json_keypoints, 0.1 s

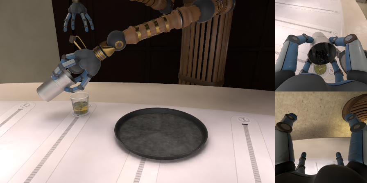R 660 -575 1321, 0 0 -100, 0 100 0, 195, tips 0 -110 179, 109 0 179, 0 109 179, -109 0 179. L 1083 88 1170, 69 -47 -56, 1 -76 65, 76, tips 0 49 179, 49 0 178, 0 -47 178, -47 0 178. Camera 1405 945 1442, -61 -71 -36, -76 66 -1
{"right": {"points": [660.5, -574.6, 1440.6, 660.2, -682.3, 1320.6, 660.2, -466.9, 1320.6], "thumb": [0.0, -109.6, 178.9], "index": [109.4, -0.1, 179.0], "middle": [0.0, 109.4, 179.0], "ring": [-109.4, -0.1, 179.0]}, "left": {"points": [1000.4, 144.4, 1236.4, 1083.4, 52.1, 1200.9, 1082.2, 124.7, 1138.4], "thumb": [0.0, 48.6, 178.5], "index": [48.5, 0.4, 178.4], "middle": [0.1, -46.8, 177.7], "ring": [-47.1, 0.2, 178.1]}}

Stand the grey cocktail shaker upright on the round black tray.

{"right": {"points": [660.1, -574.4, 1440.8, 660.0, -682.1, 1320.8, 659.9, -466.7, 1320.8], "index": [109.3, -0.1, 179.0], "middle": [0.0, 109.3, 179.0]}, "left": {"points": [998.6, 150.7, 1254.7, 1080.4, 64.3, 1211.2, 1077.9, 126.3, 1159.0], "thumb": [0.0, 19.3, 167.1], "index": [5.6, -0.9, 157.4], "middle": [5.8, -8.2, 158.9], "ring": [-9.0, 7.8, 160.1]}}
